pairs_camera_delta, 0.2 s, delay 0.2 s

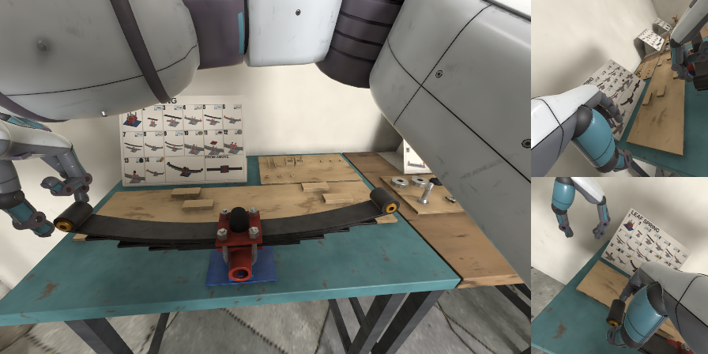R -338 52 341, 0 86 52, -5 -51 86, 35, tips 21 19 153, 21 96 155, 9 53 92. L -529 -34 452, 19 73 66, -69 57 -45, 57, tips 21 -19 153, 30 -97 155, 6 -96 155. Base. Head -4 31. Camera 389, 0 -86 -52

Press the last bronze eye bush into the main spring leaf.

R: position x=+0 y=+0 z=+0 rotation rx=-0.1 ry=+0.0 rz=-0.1 grip=-15 thumb thumb_x=+0 thumb_y=+1 thumb_z=+0 index index_x=+1 index_y=-11 index_z=-1 middle middle_x=+0 middle_y=+1 middle_z=+1 | L: position x=+0 y=+0 z=-1 grip=-1 thumb thumb_x=+0 thumb_y=+0 thumb_z=+0 index index_x=+0 index_y=+0 index_z=+0 middle middle_x=+0 middle_y=+0 middle_z=+0 | base forward=+0 left=+0 turn_left=+0.0
